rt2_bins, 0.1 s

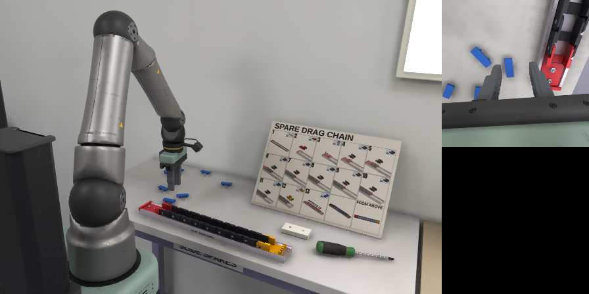R 455 99 81, 0 0 -100, -98 -18 0, 39. Base. Camera -469 -567 603, 83 45 -32, 48 -88 2

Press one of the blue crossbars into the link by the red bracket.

0 130 133 124 128 128 128 176 128 128 128
